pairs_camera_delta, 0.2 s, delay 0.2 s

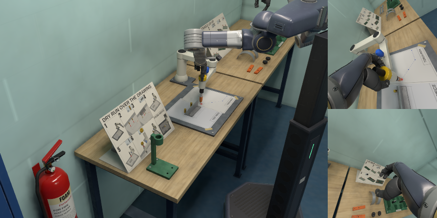R 607 -636 2121, -20 63 75, -56 -70 44, 41, tips 15 19 124, 23 74 125, 6 75 125, -10 40 66, -22 39 59. L 229 -192 1996, 0 83 56, -19 55 -82, 41, tips 16 -19 124, 24 -75 125, 6 -75 125, -10 -42 56, -22 -42 51. Base. Camera 1161, 0 -83 -56

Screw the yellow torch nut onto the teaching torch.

R: position x=-1 y=+0 z=-1 grip=-1 thumb thumb_x=+0 thumb_y=-1 thumb_z=+0 index index_x=+0 index_y=+0 index_z=+0 middle middle_x=+0 middle_y=+1 middle_z=+0 ring ring_x=+0 ring_y=+0 ring_z=+0 little little_x=+1 little_y=+0 little_z=+0 | L: position x=+0 y=+0 z=+1 rotation rx=-0.1 ry=+20.7 rz=+13.9 grip=-15 thumb thumb_x=+0 thumb_y=-17 thumb_z=-3 index index_x=-1 index_y=+8 index_z=-1 middle middle_x=+0 middle_y=+7 middle_z=-2 ring ring_x=+0 ring_y=+0 ring_z=+0 little little_x=+1 little_y=+1 little_z=+0 | base forward=+0 left=+0 turn_left=+0.0
